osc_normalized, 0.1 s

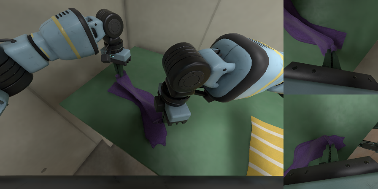R 376 -81 911, 0 -1 -100, -99 -16 0, 3. L 608 104 911, 0 -1 -100, 41 91 -1, 3. Base. Head 0 51. Camera 209 0 1245, 63 0 -78, 0 -100 0

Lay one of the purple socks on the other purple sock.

[-0.021, 0.027, -0.064, 0.000, 0.000, 0.000, 1.00, -0.021, 0.026, -0.063, 0.000, 0.000, 0.000, 0.99, 0.000, 0.000, 0.000, 0.000, 0.000]
